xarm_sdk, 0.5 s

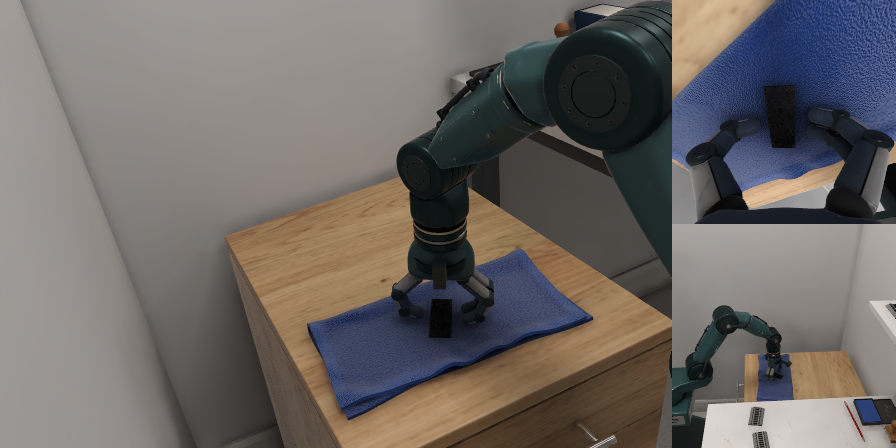R 517 140 12, 8 0 -100, -55 -83 -4, 44, tips 0 -30 108, 10 29 109, -10 28 109. Camera -17 433 524, 82 -27 -50, -39 -91 -15
arm.set_servo_cartesian([517.2, 139.7, 11.8, -177.7, -3.7, -33.8])
arm.set_gripper_position(354)
arm.move_thumb(0.0, -30.1, 108.4)
arm.move_index(9.7, 28.6, 109.0)
arm.move_middle(-9.7, 28.4, 109.4)

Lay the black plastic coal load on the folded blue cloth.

arm.set_servo_cartesian([510.6, 140.1, 69.8, -177.7, -3.7, -33.8])
arm.set_gripper_position(358)
arm.move_thumb(0.0, -30.4, 108.1)
arm.move_index(9.7, 29.5, 108.9)
arm.move_middle(-9.7, 28.6, 109.3)
